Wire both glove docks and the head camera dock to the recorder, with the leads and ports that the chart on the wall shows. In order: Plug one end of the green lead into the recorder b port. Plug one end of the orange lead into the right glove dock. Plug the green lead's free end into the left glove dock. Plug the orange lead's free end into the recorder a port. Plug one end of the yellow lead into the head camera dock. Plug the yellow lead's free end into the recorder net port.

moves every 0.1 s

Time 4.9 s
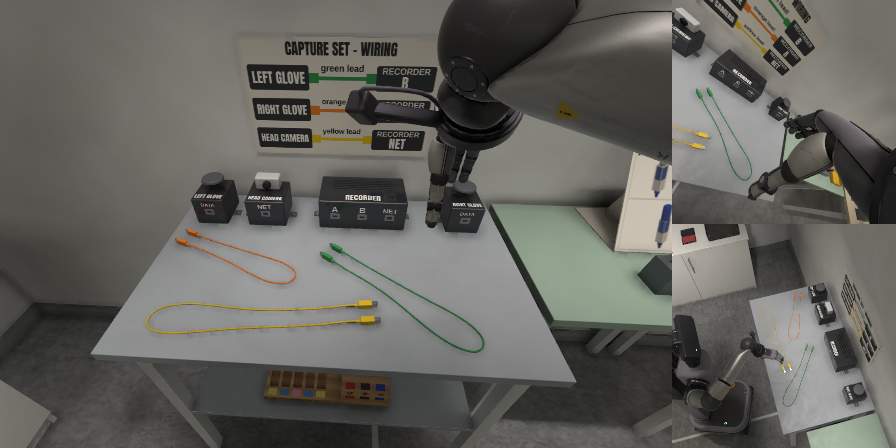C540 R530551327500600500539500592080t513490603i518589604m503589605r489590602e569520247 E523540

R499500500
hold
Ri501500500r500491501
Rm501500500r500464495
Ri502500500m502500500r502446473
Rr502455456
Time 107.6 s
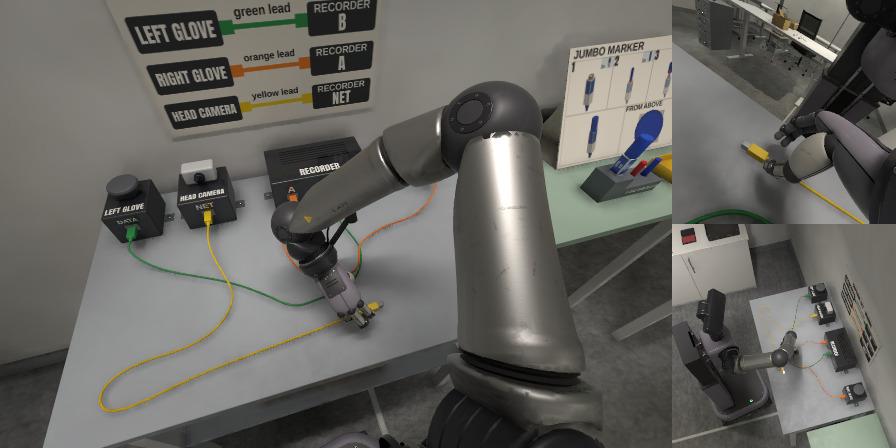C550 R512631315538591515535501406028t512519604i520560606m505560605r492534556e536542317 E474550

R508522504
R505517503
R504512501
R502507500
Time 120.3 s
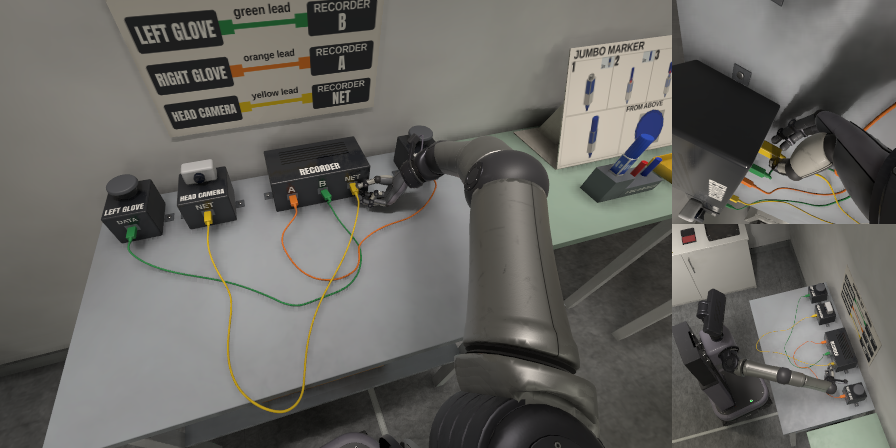C550 R515630389401508511506599487016t507524603i520552606m503555605r492536547e551565321 E474550

R521486494501500498500t504494501i499511499m501508500
R520477491502500496500t504496501i500507499m502504500r500499504
R515468487505500492500i500500499r500499505
R512464483508500488500t502500500i500498500
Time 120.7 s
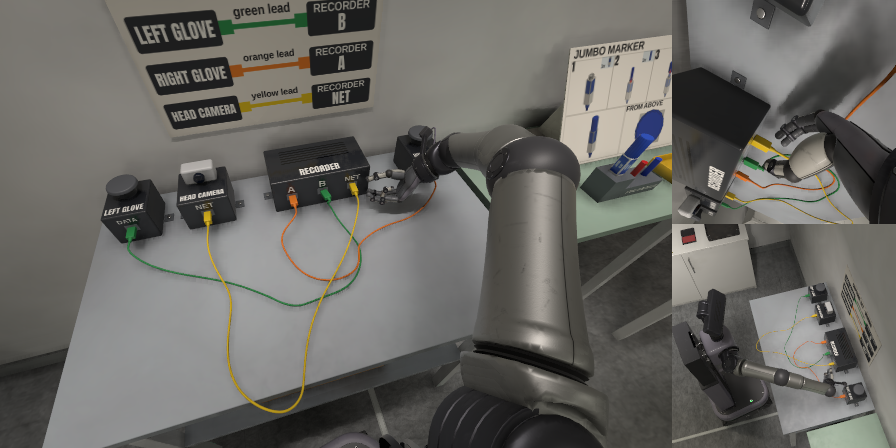C550 R521624387401512511511599490029t511519604i520561605m505560605r492534553e555558318 E474550

R509464480511500484500m500499500r500499504
R508465478512500482500t501500500
R506467477512500481500
R505468477512500482500
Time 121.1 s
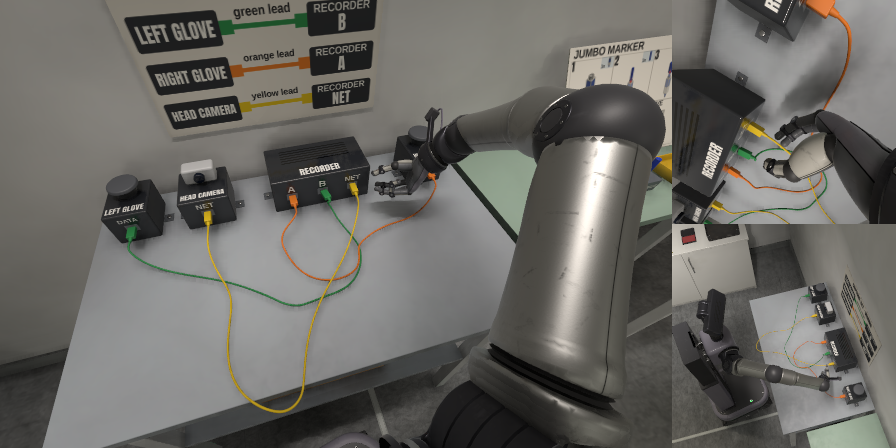C550 R523614381405528514529596502027t512519604i520559605m505560605r492533555e557540311 E474550

R504471478511500484500
R504475480509500486500
R503480483506500490500
R501484487504499494500
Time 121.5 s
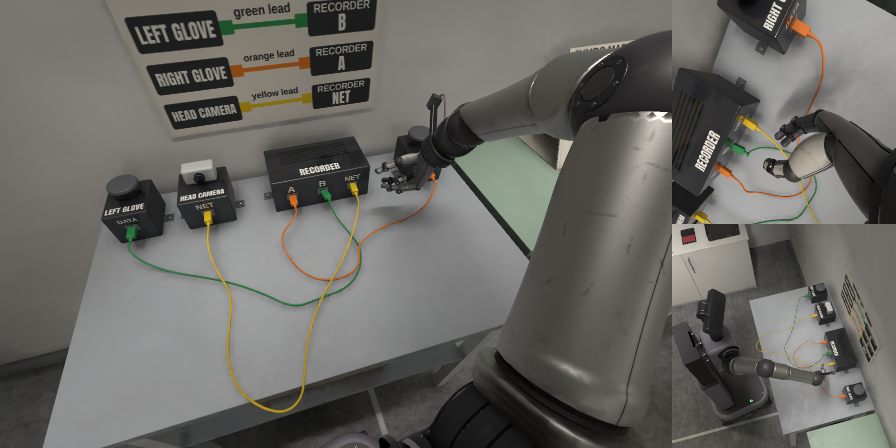C550 R525607375410540517542590511027t512519604i520559605m505560605r492533555e554527302 E474550

R500489491502499497500
hold
hold
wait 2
Rt500499500i500502500m500499500
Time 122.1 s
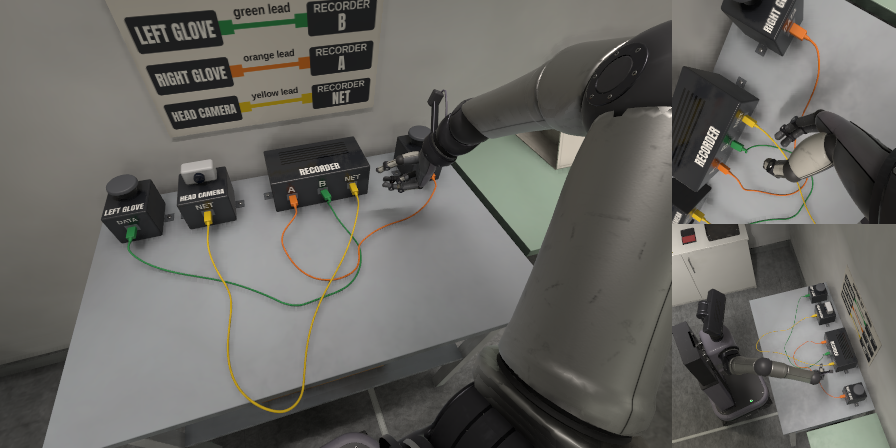C550 R525605373410541517543589512027t512519604i520559605m505560605r492533555e554524299 E474550

Rt500493502i499509502m500492495
Rt500482501i497519501m499483482
Rt500475500i495523500m500478466
Rt501477498i494521497m501485465
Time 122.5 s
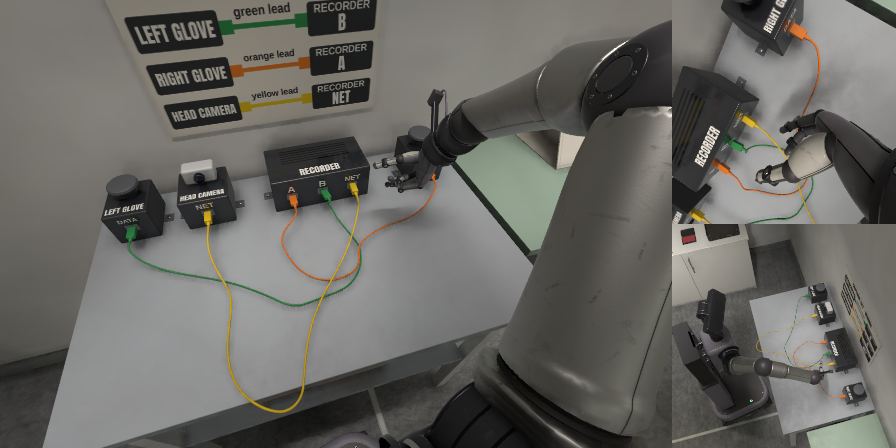C550 R525605373410541517543589512047t512500606i516581607m504539581r492533555e554524299 E474550

Rm501495478
Rt500493498m500499491
Rt500497499m500500495
hold
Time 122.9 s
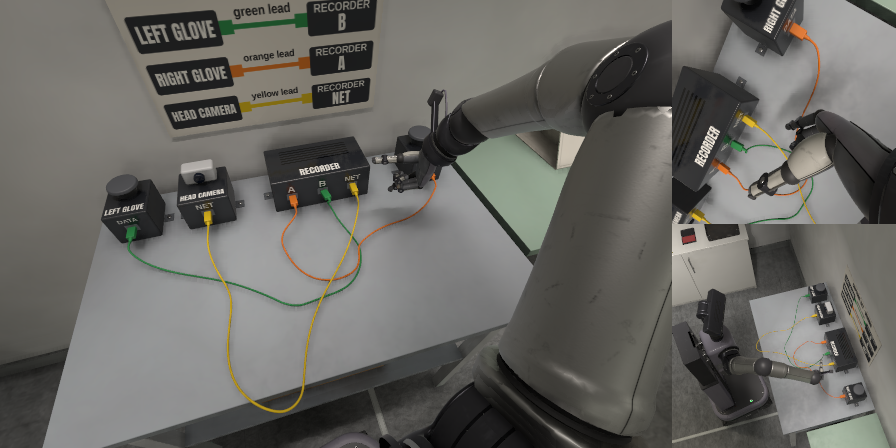C550 R525605373410541517543589512060t513490603i513589604m505537564r492533555e554524299 E474550

Re508502499
Re519506497
Re530511496
Re536515495
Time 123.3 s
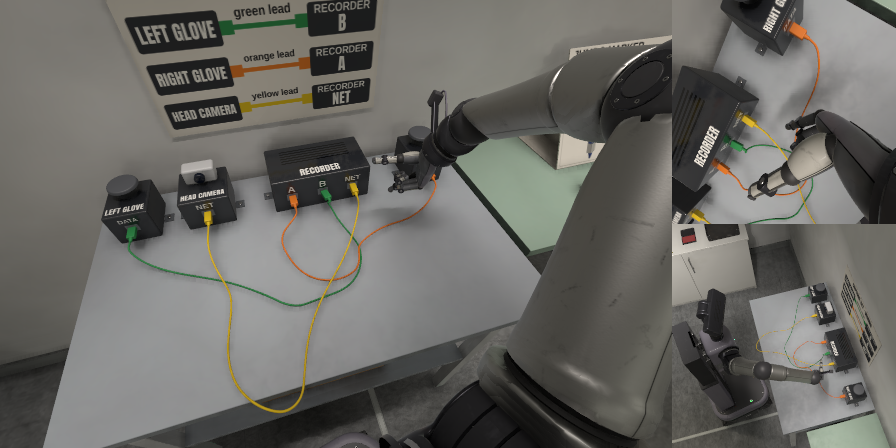C550 R525605373410541517543589512061t513490603i513589604m505537563r492533555e558526299 E474550

Re538519494
Re537522495
Re536526495
Re535529496
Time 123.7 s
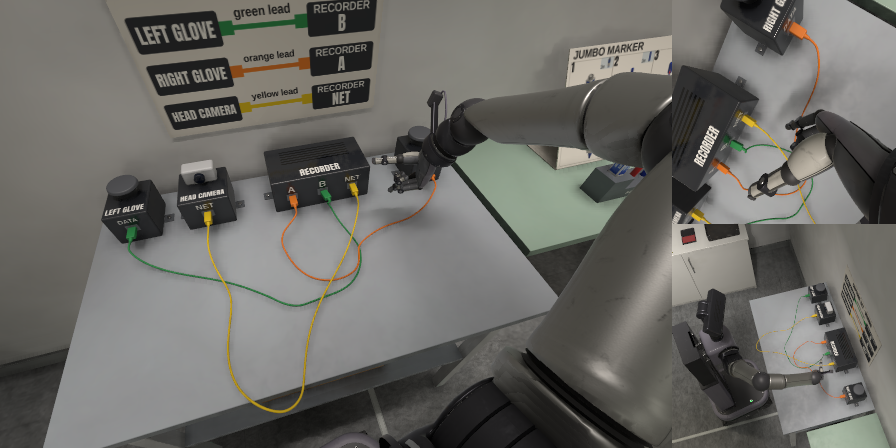C550 R525605373410541517543589512061t513490603i513589604m505537563r492533555e569532297 E474550

R499499500e534532496
Rt500502500i500499500e532535497
R496499499501501497500t500509500i499492501e521524498
R490498498503501493500t500514495i499489496e504505500
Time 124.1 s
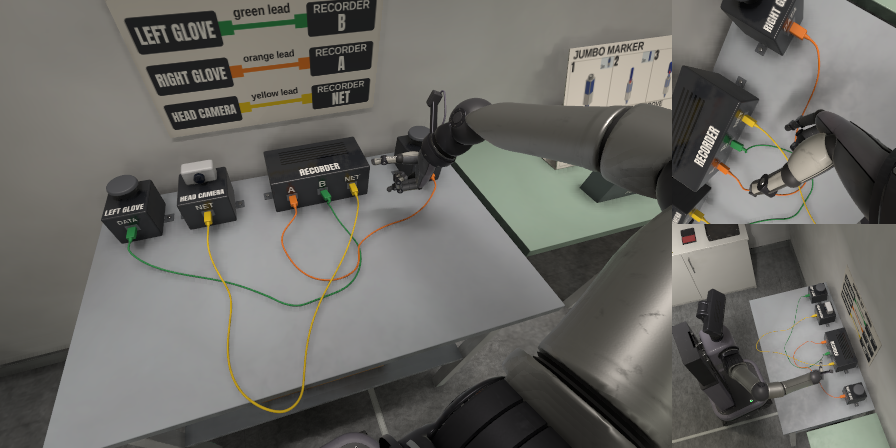C550 R524605373411542517544589512053t513495604i513584605m505537563r492533555e578541296 E474550

R479496496505502487500t500516489i500485489e483481502
R467494494506502482500t500513488i500488487e462462504
R456494491508502477500t501511490i501490490e441450505
R449494490509502473500t501509496i501491496
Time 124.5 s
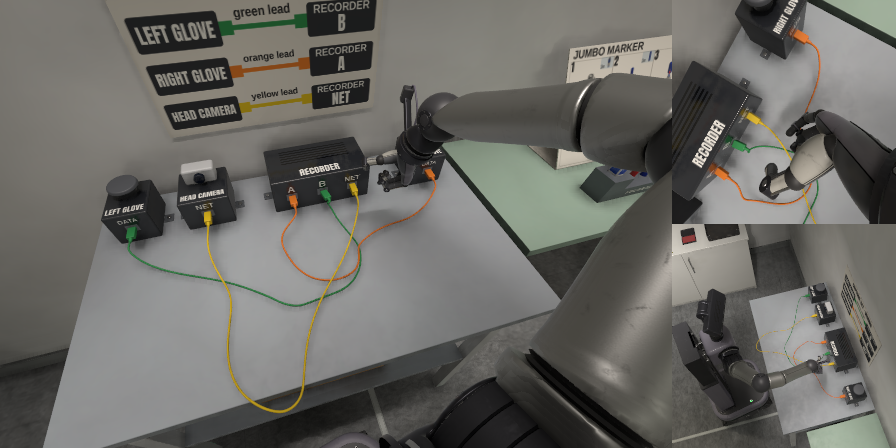C550 R516604372421556522560578516028t513512591i513568592m505537563r492533555e570533297 E474550

R444494489510502471500t500502499i500498500m500500499r500500499
R442495488511502470500t500504500i500497500m500500499r500501500
R444499489511502469500t500503499i501497499
R449504492512502468500t500509498i501490497m500500498r500501498e389486487
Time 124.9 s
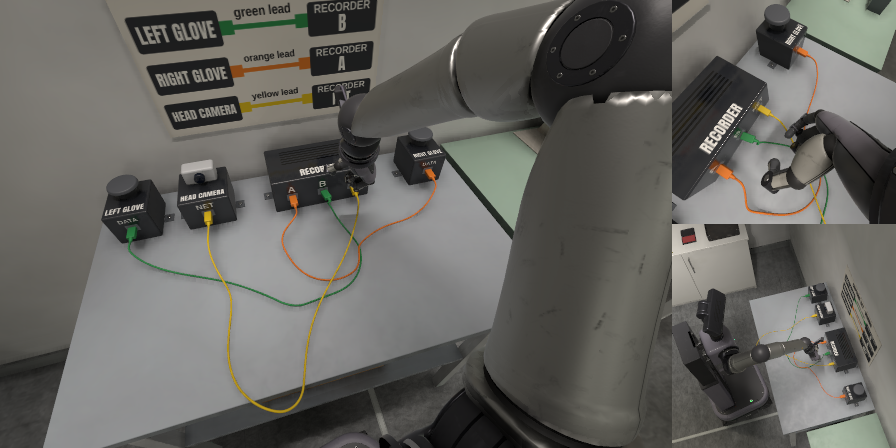C550 R500604370442576531582553522021t514516591i514563591m505537562r492534555e540518296 E474550

R463512497512502467500t500499499i500498499m500500501r500499500
R482521504513501467500t500504499i500494499m500500499r500500499
R497526507512501469500t500497501i499503502m500500501r500499501
R504527508511500473500m500500501r500500501
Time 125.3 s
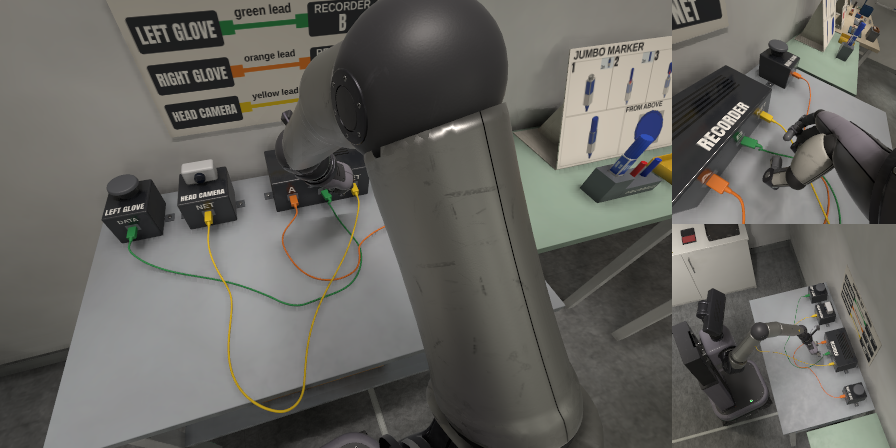C550 R495610371471586542595520525016t514519590i514559591m505537561r492534555e510520293 E474550

R505524506509500479500i499504501e450527499
R504520503507500484500t500499500i500502500e466523502
R503515501505500490500e480517503
R502510500503500494500
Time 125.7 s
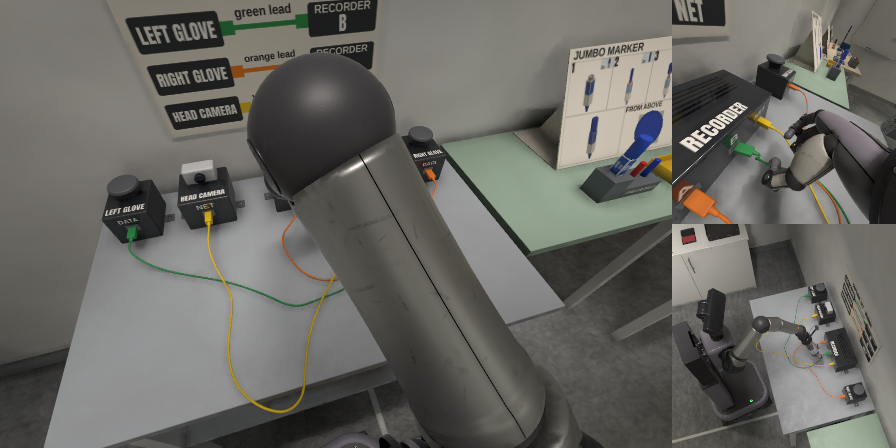C550 R497617373485587548597502526020t514517590i514562592m505537563r492534555e498527293 E474550

R501506500
hold
hold
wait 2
R499505503
